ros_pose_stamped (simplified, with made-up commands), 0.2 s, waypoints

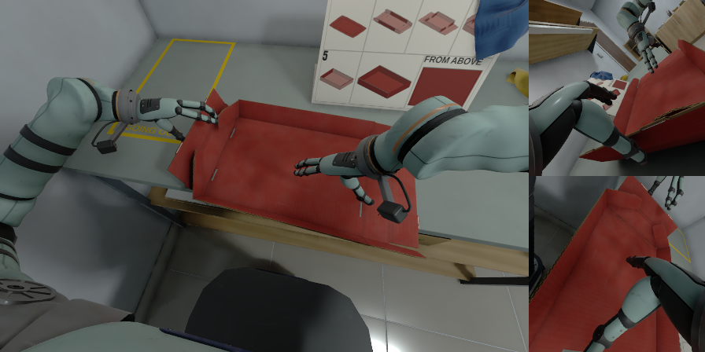R 384 -65 855, -7 -16 -98, 39 90 -18, 81, tips 13 -32 89, 22 116 87, 4 124 90. L 458 241 891, 17 -48 -86, -29 81 -51, 81, tips 13 11 103, 18 -90 104, 3 -89 106. Base. Head 12 48. Camera 198 17 1236, 44 14 -89, 20 -98 -5
right_pose: {position: {x: 0.3842, y: -0.0651, z: 0.8546}, orientation: {x: -0.202, y: -0.975, z: 0.088, w: 0.018}}
right_gripper: {position: 0.0806}
right_thumb: {thumb_x: 0.0129, thumb_y: -0.0315, thumb_z: 0.0890}
right_index: {index_x: 0.0216, index_y: 0.1159, index_z: 0.0869}
right_middle: {middle_x: 0.0038, middle_y: 0.1245, middle_z: 0.0901}
left_pose: {position: {x: 0.4581, y: 0.2410, z: 0.8914}, orientation: {x: -0.165, y: 0.950, z: -0.262, w: 0.045}}
left_gripper: {position: 0.0806}
left_thumb: {thumb_x: 0.0129, thumb_y: 0.0106, thumb_z: 0.1032}
left_index: {index_x: 0.0180, index_y: -0.0896, index_z: 0.1041}
left_middle: {middle_x: 0.0032, middle_y: -0.0893, middle_z: 0.1056}
base: {forward: 0.0000, left: 0.0000, turn_left: 0.000}
head: {pan: 0.207, tilt: 0.838}

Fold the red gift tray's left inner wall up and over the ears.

right_pose: {position: {x: 0.3794, y: -0.0677, z: 0.8616}, orientation: {x: -0.271, y: -0.957, z: 0.104, w: 0.029}}
right_gripper: {position: 0.0803}
right_thumb: {thumb_x: 0.0123, thumb_y: -0.0309, thumb_z: 0.0892}
right_index: {index_x: 0.0217, index_y: 0.1171, index_z: 0.0847}
right_middle: {middle_x: 0.0040, middle_y: 0.1249, middle_z: 0.0897}
left_pose: {position: {x: 0.4582, y: 0.2412, z: 0.8910}, orientation: {x: -0.165, y: 0.950, z: -0.262, w: 0.045}}
left_thumb: {thumb_x: 0.0132, thumb_y: 0.0102, thumb_z: 0.1038}
left_index: {index_x: 0.0184, index_y: -0.0902, index_z: 0.1035}
left_middle: {middle_x: 0.0032, middle_y: -0.0892, middle_z: 0.1056}
head: {pan: 0.204, tilt: 0.838}
